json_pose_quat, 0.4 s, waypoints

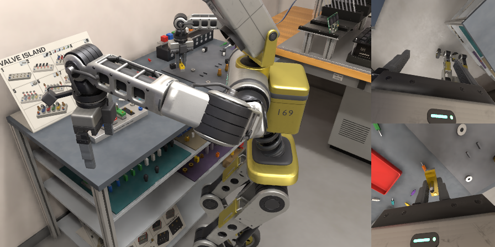R 345 -503 104, 0 -1 -100, -89 -45 0, 22. L 385 383 317, 0 0 -100, 0 -100 0, 110. Base. Camera 103 933 805, 12 -80 -59, -99 -15 1
{"right": {"position": [0.345, -0.503, 0.104], "rotation": [0.002, 0.851, -0.525, 0.002], "gripper": 0.022}, "left": {"position": [0.385, 0.383, 0.317], "rotation": [0.000, -1.000, -0.001, 0.000], "gripper": 0.110}, "base": [0.000, 0.000, 0.000]}

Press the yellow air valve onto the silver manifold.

{"right": {"position": [0.413, -0.370, 0.122], "rotation": [0.001, 0.901, -0.433, 0.001], "gripper": 0.015}}
